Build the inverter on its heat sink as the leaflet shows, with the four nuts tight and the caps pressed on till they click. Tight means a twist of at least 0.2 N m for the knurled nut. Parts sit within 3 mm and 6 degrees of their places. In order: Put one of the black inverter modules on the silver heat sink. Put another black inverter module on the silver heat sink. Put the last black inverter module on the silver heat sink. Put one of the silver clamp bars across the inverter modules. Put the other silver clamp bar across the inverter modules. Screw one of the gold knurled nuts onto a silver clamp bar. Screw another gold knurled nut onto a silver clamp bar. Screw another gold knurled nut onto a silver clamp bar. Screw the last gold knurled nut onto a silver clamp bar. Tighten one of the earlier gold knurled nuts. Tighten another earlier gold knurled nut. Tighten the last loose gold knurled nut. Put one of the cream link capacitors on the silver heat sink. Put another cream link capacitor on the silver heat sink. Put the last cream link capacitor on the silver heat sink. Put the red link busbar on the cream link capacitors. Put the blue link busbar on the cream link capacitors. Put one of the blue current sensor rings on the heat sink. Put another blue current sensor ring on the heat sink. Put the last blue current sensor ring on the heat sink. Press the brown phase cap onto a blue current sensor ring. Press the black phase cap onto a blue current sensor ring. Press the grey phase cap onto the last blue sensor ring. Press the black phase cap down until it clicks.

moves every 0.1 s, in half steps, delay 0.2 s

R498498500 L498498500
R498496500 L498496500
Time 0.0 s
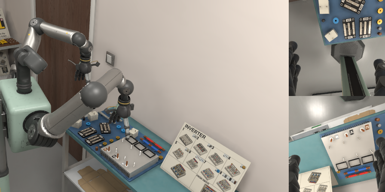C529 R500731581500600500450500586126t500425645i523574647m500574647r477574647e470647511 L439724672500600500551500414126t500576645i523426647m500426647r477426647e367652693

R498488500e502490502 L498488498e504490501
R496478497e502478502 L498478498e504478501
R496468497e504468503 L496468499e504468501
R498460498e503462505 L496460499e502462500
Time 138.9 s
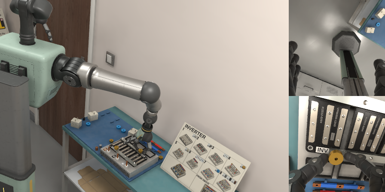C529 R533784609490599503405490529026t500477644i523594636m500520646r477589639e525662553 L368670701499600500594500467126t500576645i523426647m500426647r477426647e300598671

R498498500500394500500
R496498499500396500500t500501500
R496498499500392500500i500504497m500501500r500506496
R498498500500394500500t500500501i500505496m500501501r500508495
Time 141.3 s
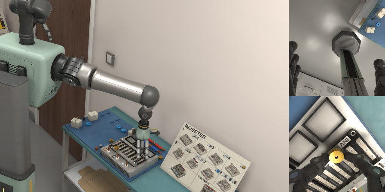C529 R532784609499599490489490401022t500479646i523602629m500519647r477601630e526668557 L368670701500600500594500467126t500576645i523426647m500426647r477426647e300598671

R498498498500608500500t500503499m500498499
R499498496500608498500
R497496495500604498500t500504499m500497499
R496496497500606500500t500504499
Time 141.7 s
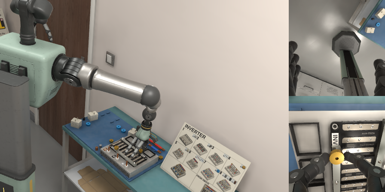C529 R533784609492599494420490440021t500479646i523602629m500518647r477601630e526667556 L368670701499600500594501467126t500576645i523426647m500426647r477426647e300598671

R496498497500606500500
R496498497500604500500t500505498
R496498497500606500500t500505498m500497499
R495498497500606498500t500506498
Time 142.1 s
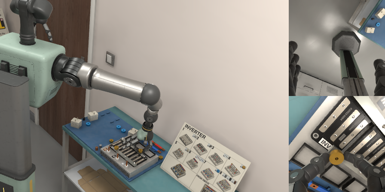C529 R533784609489599502402489517021t500479646i523602629m500518647r477601630e525663553 L368670701499600500594500467126t500576645i523426647m500426647r477426647e300598671

R495498497500606498500m500496499
R494496499500606500500t500506498
R494498499500606500500
R494498499500606498500t500507498m500495499
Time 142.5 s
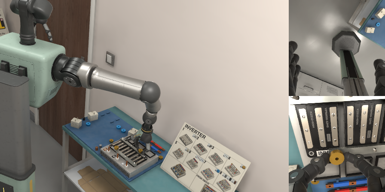C529 R533784609494599508445490583020t500480645i523602629m500518647r477601630e524659551 L368670701499600500594500467126t500576645i523426647m500426647r477426647e300598671

R494496501500606498500
R494496501502606498500
R494498501502604498500t500507498m500494499
R495498503500606498500
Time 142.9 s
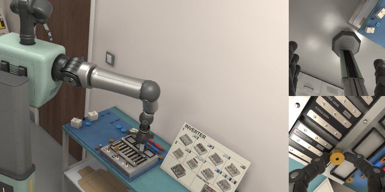C529 R533784609502599510522490597020t500481645i523602629m500518647r477601630e524658550 L368670701499600500594500467126t500576645i523426647m500426647r477426647e300598671

R495498503500606500500t500507497m500493498
R497498504500606498500
R497498504500596498500
R497496504500562498500m500492498
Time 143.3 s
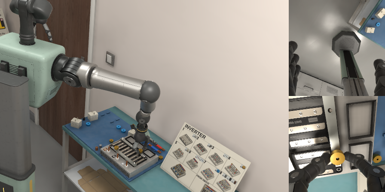C529 R533784609509599505585490551020t500481645i523602629m500519647r477601630e525660551 L368670701499600500594500467126t500576645i523426647m500426647r477426647e300598671

hold
Rm500492497
Rm500491497
Rt500505498m500493497
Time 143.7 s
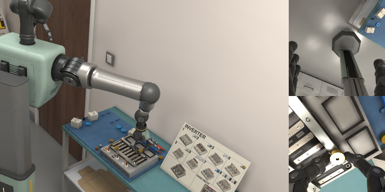C529 R533784609510599502596489526019t500481645i523602629m500518647r477601630e525661552 L368670701499600500594500467126t500576645i523426647m500426647r477426647e300598671

Rt500501498m500497497
R498498502500492500500t500500498m500498497
R498496500500454500500t500500498m500499498
R498494500500414502500
R498494498500396502500t500500499m500501500
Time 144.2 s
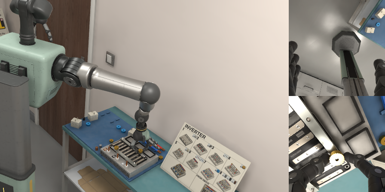C529 R533784609510599504591489540021t500479644i523602629m500518645r477601630e525661552 L368670701499600500594500467126t500576645i523426647m500426647r477426647e300598671

R499496496502396500500
R501498496502394500500m500503501
R500500498500394502500t500500501
R500498500500392500500t500498501
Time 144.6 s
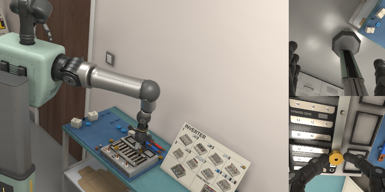C529 R533784609504599510535489593023t500478643i523602629m500519645r477601630e524658550 L368670701499600500594500467126t500576645i523426647m500426647r477426647e300598671

R498498500500394500500t500501500i500499501m500496499r500500499
R498498500500394500500t500499501i500500499m500501501r500502498
R496498499500394502500
R498498498500392500500m500503501r500503498
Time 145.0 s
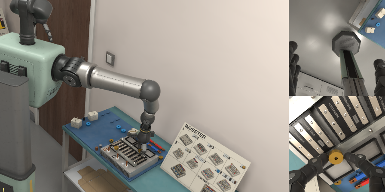C529 R533784609495599510457489590024t500477644i523602630m500519646r477600632e524658551 L368670701499600500594500467126t500576645i523426647m500426647r477426647e300598671

R498498498500392500500i500502498r500503497
R498498500500396502500i500502498r500502498
R498498500500394500500
R496498499500392500500
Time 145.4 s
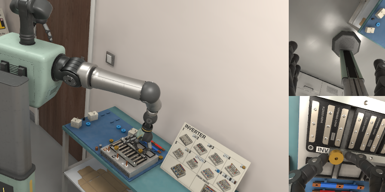C529 R533784609489599503405489530028t500476645i523598633m500522647r477602629e525662553 L368670701499600500594500467126t500576645i523426647m500426647r477426647e300598671

R496498499500396500500i500502498
R498498500500396500500
R498496502500394500500
R496498501500392500500
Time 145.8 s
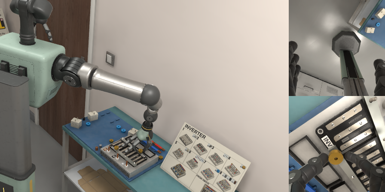C529 R533784609491599495413489452028t500476645i523597634m500522647r477603629e526666555 L368670701499600500594500467126t500576645i523426647m500426647r477426647e300598671

R496498499500394500500
R496498497500394500500e504504511
R496498499500394500500
R498496500500392500500
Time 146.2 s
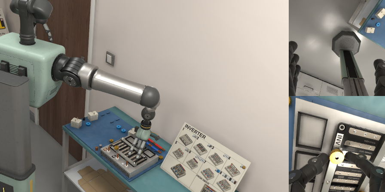C529 R533784609497599490475489404028t500476645i523596635m500522647r477603629e526668557 L368670701499600500594500467126t500576645i523426647m500426647r477426647e300598671

R497498495500392500500
R496498497500396500500
R495498497500400502500t500502500i500507494m500498500
R487500491497438504500t500506500m500495500
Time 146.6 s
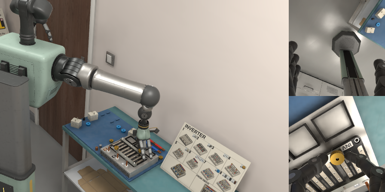C529 R534784610507599492552490415029t500475645i523596635m500522647r477603629e526667556 L368670701499600500594501467126t500576645i523426647m500426647r477426647e300598671

R483500484498478502500i500506495
R481498482498494502500t500508498i500502498m500491497r500498502
Rt500517494i500498502m500478491r500494505
Rt500522491i500494505m500473487
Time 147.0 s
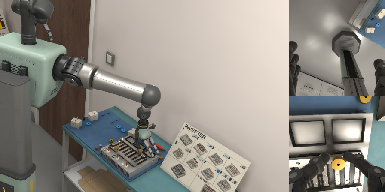C529 R534783612509599495573490432020t500478646i523602630m500517646r477603629e526666556 L368670702499600500594500467126t500576645i523426647m500426647r477426647e299598670

R486500479495506505500t500517493i500494505m500479491r500494505
R486500487497544504500t500497501i500503497m500505502r500504496
R486500487498584502500
R486500489498604502500t500496501m500504502
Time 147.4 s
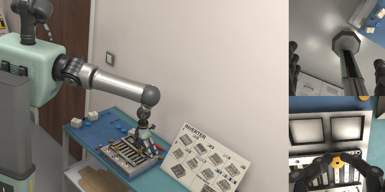C529 R534783610507599493564490423013t500484644i523597634m500515646r477597634e526667556 L369670701499600500594501467126t500576645i523426647m500426647r477426647e299598670

R491500494498608500500
R496500497500608500500t500501500m500498499
R500500498500606500500t500505498i500499501m500492497r500499501
R502500498500608500500t500509497i500494505m500488495r500497503
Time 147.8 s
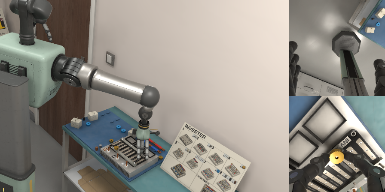C529 R532784609499599490489490401022t500479645i523602629m500519647r477602629e526668557 L368670701500600500594500467126t500576645i523426647m500426647r477426647e300598671

R500498498500606498500t500510497m500487496r500494505
R498498498500606498500t500511497i500494505m500485495r500494505
R498498498500606500500t500511496i500494505m500484494r500494505
R498498498500608500500i500493505m500485494r500493505
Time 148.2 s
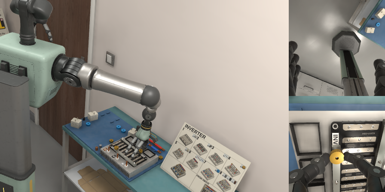C529 R533784609492599494421490440019t500481645i523597634m500517646r477597633e526667556 L368670701499600500594501467126t500576645i523426647m500426647r477426647e300598671

R496498497500606498500t500509497i500493505m500487495r500493504
R496498497500606498500t500508497i500493504m500488496r500493504
R496498497500606500500i500493504m500489496r500493504
R496498497500608500500i500494504r500494503
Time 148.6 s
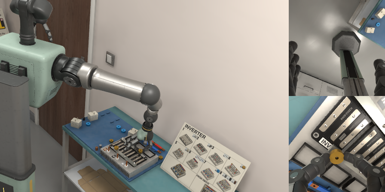C529 R533784609490599502402490516019t500481645i523589640m500517646r477589639e525663553 L368670701499600500594500467126t500576645i523426647m500426647r477426647e300598671

R494498499500606500500i500494503r500494503
R494498499500608500500i500496502r500495503
R494498499500606498500i500498501
R494498499500608498500t500510497i500498501m500488496r500496502
